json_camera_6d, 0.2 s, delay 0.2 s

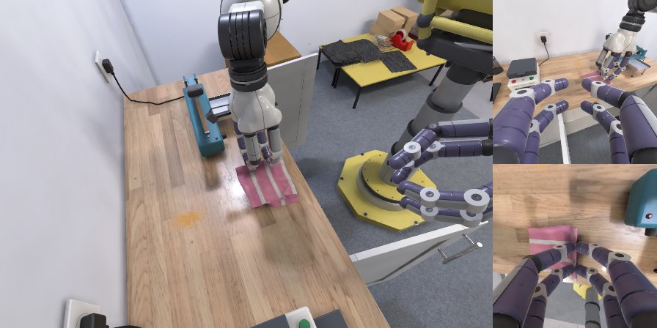R 38 -14 716, 13 71 69, -33 -63 71, 0, tips 29 -11 236, 29 14 235, -29 11 235, -29 -13 235. L 300 33 456, -87 28 41, 2 -80 60, 28, tips 29 27 234, 29 -27 235, -29 -27 235, -29 27 234. Camera 1469, -8 -60 -79
{"right": {"position": [0.038, -0.014, 0.716], "rotation": [-0.936, 0.317, -0.150, -0.326, -0.628, 0.707], "gripper": 0.000, "thumb": [0.029, -0.011, 0.236], "index": [0.029, 0.014, 0.235], "middle": [-0.029, 0.011, 0.235], "ring": [-0.029, -0.013, 0.235]}, "left": {"position": [0.300, 0.033, 0.456], "rotation": [-0.494, -0.531, -0.689, 0.022, -0.799, 0.600], "gripper": 0.028, "thumb": [0.029, 0.027, 0.234], "index": [0.029, -0.027, 0.235], "middle": [-0.029, -0.027, 0.235], "ring": [-0.029, 0.027, 0.234]}}

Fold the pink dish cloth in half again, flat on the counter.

{"right": {"position": [0.031, -0.023, 0.740], "rotation": [-0.936, 0.321, -0.144, -0.329, -0.651, 0.685], "gripper": 0.000, "thumb": [0.030, 0.021, 0.219], "index": [0.029, -0.030, 0.211], "middle": [-0.029, -0.031, 0.211], "ring": [-0.029, 0.030, 0.211]}, "left": {"position": [0.301, 0.033, 0.456], "rotation": [-0.494, -0.531, -0.689, 0.021, -0.799, 0.601], "gripper": 0.028, "thumb": [0.029, 0.027, 0.234], "index": [0.029, -0.027, 0.234], "middle": [-0.029, -0.027, 0.235], "ring": [-0.029, 0.026, 0.234]}}
